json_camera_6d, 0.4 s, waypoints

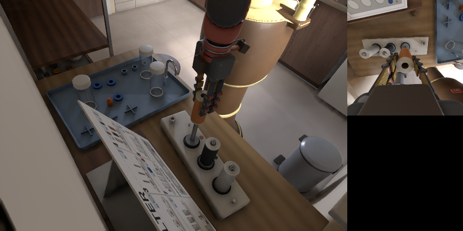R 82 -38 656, -8 63 77, -48 -70 53, 41. Base. Camera 720, 8 -63 -77
{"arm": {"position": [0.082, -0.038, 0.656], "rotation": [-0.876, 0.326, -0.356, -0.476, -0.703, 0.528], "gripper": 0.041}, "base": [0.000, 0.000, 0.000]}

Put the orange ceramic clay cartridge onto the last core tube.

{"arm": {"position": [0.076, 0.004, 0.707], "rotation": [-0.876, 0.324, -0.358, -0.476, -0.702, 0.529], "gripper": 0.034}, "base": [0.000, 0.000, 0.000]}
